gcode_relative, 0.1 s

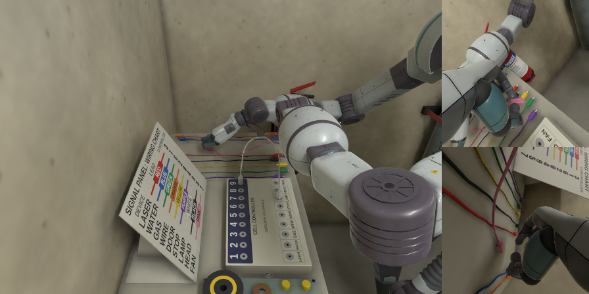R 823 -350 46, 67 -47 -58, 58 82 1, 8, tips 24 38 133, 26 79 135, 9 54 92. L 520 -143 128, 16 -6 -98, 33 95 0, 1, tips 25 -42 133, 27 -72 136, 9 -56 78. Base. Camera 703 747 761, 5 -83 -56, -100 -4 -3

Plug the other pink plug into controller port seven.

T1 G91 G1 X0.7 Y-0.2 Z-7.7
T2 G91 G1 X0.0 Y0.0 Z0.0 A0.0 B0.0 C0.0 S0.0
